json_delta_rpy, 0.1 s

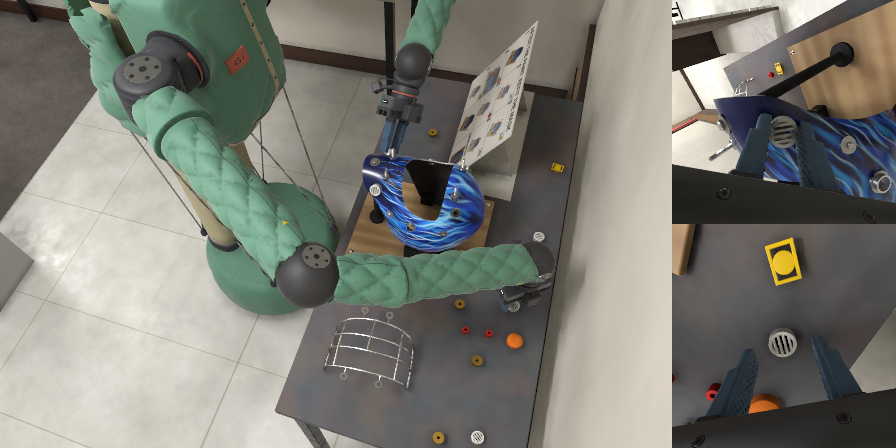R 924 -188 753, 0 0 -100, 72 70 0, 50. L 524 -6 956, 0 -73 -69, 50 60 -63, 24. Base. Camera 880 -822 2044, -30 44 -85, 90 43 -10

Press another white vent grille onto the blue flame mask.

{"right": {"position": {"x": -0.4, "y": 0.4, "z": -4.8}}, "left": {"grip": 0.00}}
